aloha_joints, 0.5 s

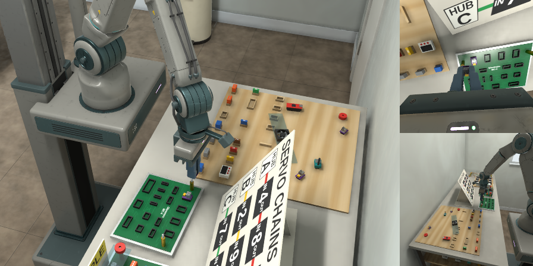R joints 20 23 -18 120 11 39 -37, 404 -245 950, 0 0 -100, -15 -99 0, 11. Torso joints 535. Base. Camera 652 -1046 1835, -21 71 -67, 96 28 0
[0.346, 0.394, -0.322, 2.092, 0.196, 0.685, -0.643, 0.10, 0.535, 0.000, 0.000, 0.000]

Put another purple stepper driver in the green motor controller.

[0.521, 0.537, -0.271, 2.015, 0.238, 0.616, -0.881, 0.00, 0.535, 0.000, 0.000, 0.000]
